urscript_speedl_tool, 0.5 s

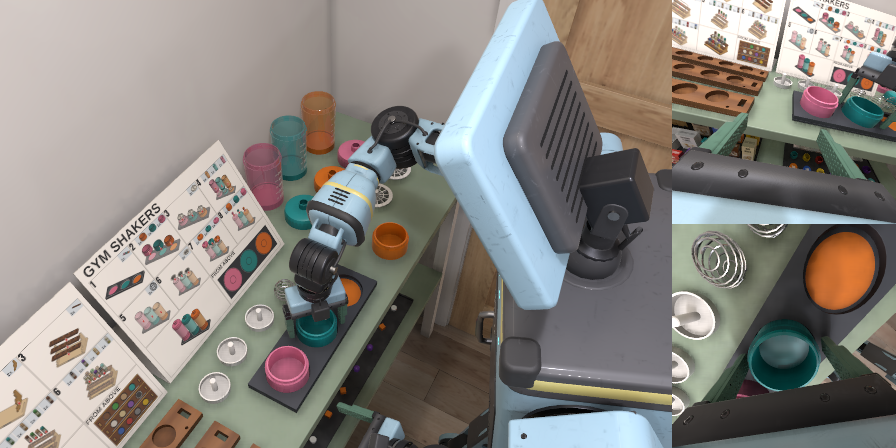R -42 1071 698, 0 100 0, 95 0 32, 99. L -12 1047 452, -83 31 46, 49 0 87, 96. Base. Camera 1106, 0 74 68, 100 0 0

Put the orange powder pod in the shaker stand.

speedl(in_tool([0.004, 0.003, -0.050, 0.00, 0.00, 0.00]), a=5) # right
rq_move(13) # right
speedl(in_tool([0.000, 0.000, 0.000, 0.00, 0.00, 0.00]), a=5) # left
rq_move(32) # left
set_base([0.000, 0.000, 0.000])
